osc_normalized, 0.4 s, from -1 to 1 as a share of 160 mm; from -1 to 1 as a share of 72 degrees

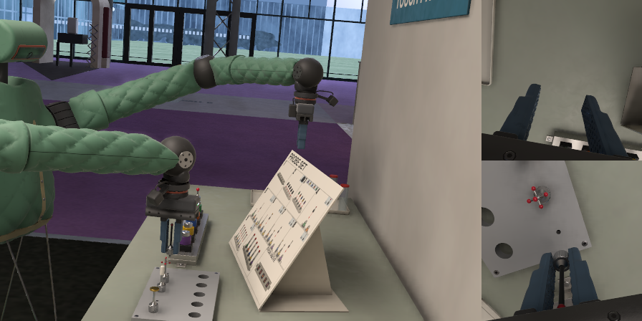R 735 -242 910, 1 0 -100, -98 -19 -1, 16. L 873 328 1093, 0 0 -100, 30 -95 0, 46. Base. Camera 1300 -1466 1375, -32 93 -19, 94 34 8

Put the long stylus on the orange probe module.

[-0.120, 0.455, 0.226, 0.002, 0.005, 0.389, 1.00, 0.002, 0.002, -0.002, 0.000, 0.000, 0.000, 0.17, 0.000, 0.000, 0.000]
